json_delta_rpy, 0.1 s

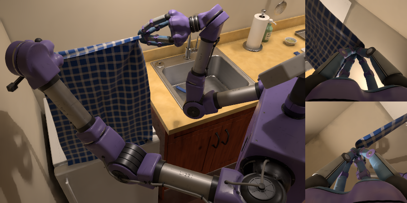R 580 -133 1436, 88 38 -29, -43 89 -16, 0, tips 0 -11 184, 12 3 181, -1 6 182, -12 -5 181. L 817 149 1420, 58 -58 -57, 76 63 14, 0, tips 0 9 179, 9 -1 181, -2 -9 180, -14 -3 180. Camera 152 626 1935, 33 -64 -70, -89 -46 0

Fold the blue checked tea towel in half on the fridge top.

{"right": {"position": {"x": 6.6, "y": -6.2, "z": -8.3}, "rotation": {"roll": -0.2, "pitch": 1.4, "yaw": -2.2}}, "left": {"position": {"x": 7.1, "y": -6.0, "z": -8.4}}}
